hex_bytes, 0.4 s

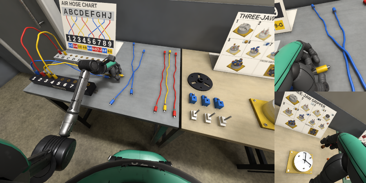R 519 51 127, 0 100 1, 58 -1 82, 96, tips 15 -12 123, 21 106 124, 4 106 125, -13 107 122, -28 104 102. L -104 463 444, 46 89 -2, -2 -1 -100, 14, tips 17 -26 106, 17 -67 108, 7 -44 74, -10 -40 66, -22 -39 59. Base. Head 5 48. Camera 473, -1 82 57, 100 1 0

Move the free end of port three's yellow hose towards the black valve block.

8008008008008008000008008008008008008008008008008008008008008008007C67F4870800800800DA9800800800800800800800800800800800800800800800800800800800800
